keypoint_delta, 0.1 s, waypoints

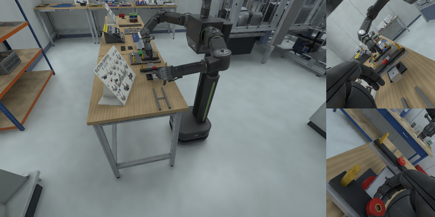R -106 585 1342, 0 100 -1, 34 -1 -94, 24, tips 13 21 104, 20 57 105, 6 58 105, -8 33 49, -18 33 45. L 11 524 849, -8 94 33, 23 34 -91, 52, tips 13 -7 105, 20 -71 106, 6 -72 105, -9 -34 55, -18 -33 50. Base. Camera 1595, 1 67 74, 100 -2 0

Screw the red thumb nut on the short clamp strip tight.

R500500501506500485495500513t502526491i498486496m499487495r500500500l500500499 L500500500502501496500498504t500500500i500500500m500500500r500500500l500500500 B500500500
